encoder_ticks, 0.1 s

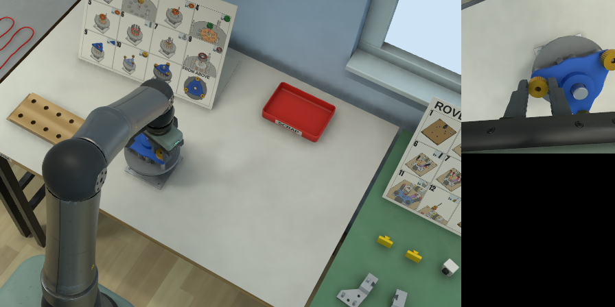R joints 4 12 14 118 -4 51 -155, 451 62 967, 0 0 -100, 22 98 0, 26. Torso joints 471. Base. Camera -184 -446 2303, 46 24 -86, 51 -86 3
2089,2179,2204,3387,2007,2629,280,26,471,0,0,2048

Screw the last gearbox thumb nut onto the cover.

2101,2183,2217,3390,2002,2623,188,0,471,0,0,2048
